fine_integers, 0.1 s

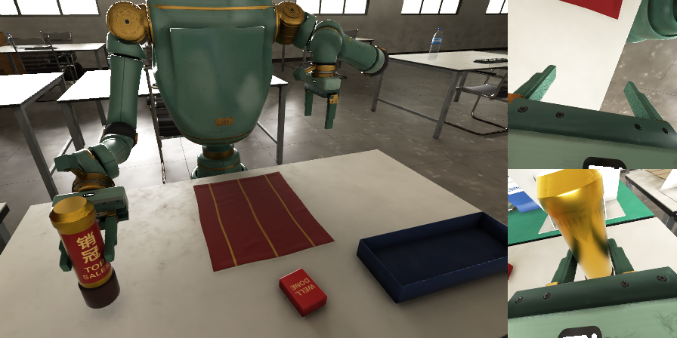R 651 -331 133, 96 1 -28, 2 -100 2, 48. L 331 241 192, 0 0 -100, -100 0 0, 110. Base. Camera 1029 -187 461, -83 27 -48, 31 95 0
65098,-33129,13338,25087,401,18800,4805,33105,24140,19161,-22192,22217,16,11000,0,0,0

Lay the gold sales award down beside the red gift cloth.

64011,-32011,13954,25515,1747,17921,4099,33092,24123,19181,-22213,22179,26,11000,1,-1,0
